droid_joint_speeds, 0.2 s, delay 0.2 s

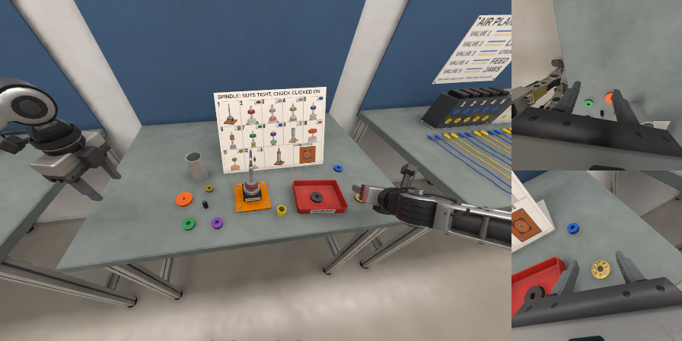R joints 53 76 -89 115 5 -48 -86, 468 -372 57, 75 -15 -64, -20 -98 0, 68. L joints 113 76 -116 110 94 -85 117, 388 371 181, 0 0 -100, 99 -10 0, 58. Torso joints 484. Base. Head 0 46. Camera 121 0 509, 70 0 -72, 0 -100 0

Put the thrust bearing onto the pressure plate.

[-0.01, -0.01, 0.00, -0.02, -0.02, 0.00, 0.02, 0.38, 0.00, 0.00, 0.00, 0.00, 0.00, 0.00, 0.00, 0.48, 0.000, 0.000, 0.000, 0.00, 0.00, 0.00]
